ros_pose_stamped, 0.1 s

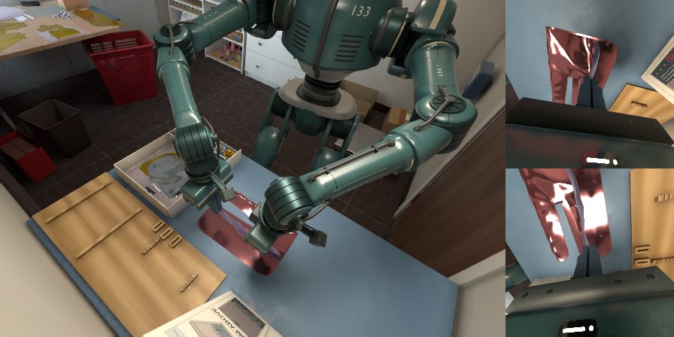R 544 -73 856, -6 15 -99, 98 -16 -9, 2. L 561 62 853, -11 -15 -98, 98 -17 -9, 2. Base. Camera 820 120 1371, -63 -25 -74, -45 89 8
right_pose: {position: {x: 0.5441, y: -0.0727, z: 0.8562}, orientation: {x: -0.762, y: -0.642, z: -0.025, w: 0.079}}
right_gripper: {position: 0.0017}
left_pose: {position: {x: 0.5613, y: 0.0618, z: 0.8531}, orientation: {x: 0.761, y: 0.642, z: -0.093, w: 0.021}}
left_gripper: {position: 0.0017}
base: {forward: 0.0000, left: 0.0000, turn_left: 0.000}

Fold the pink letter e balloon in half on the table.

right_pose: {position: {x: 0.5440, y: -0.0725, z: 0.8562}, orientation: {x: -0.762, y: -0.642, z: -0.025, w: 0.079}}
right_gripper: {position: 0.0053}
left_pose: {position: {x: 0.5614, y: 0.0622, z: 0.8533}, orientation: {x: 0.760, y: 0.643, z: -0.092, w: 0.021}}
left_gripper: {position: 0.0053}
